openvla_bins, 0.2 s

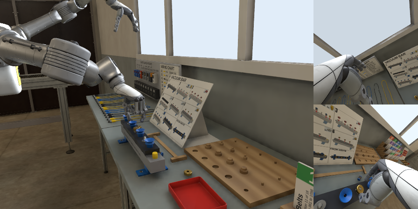R -86 56 963, 5 97 23, 90 6 -43, 24, tips 14 22 134, 16 79 135, 7 47 80, -11 43 71. L -163 -406 1277, 4 97 24, -84 17 -51, 104, tips 9 10 133, 25 -112 135, 6 -113 135, -11 -113 131. Camera 415, -5 -97 -24

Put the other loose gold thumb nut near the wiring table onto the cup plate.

126 120 143 127 113 125 60 128 128 128 128 128 128 128 128 128 128 128 128 128 128 128 128 128 128 255 128 128 128 128 128 128 128 128 128 128 128 128
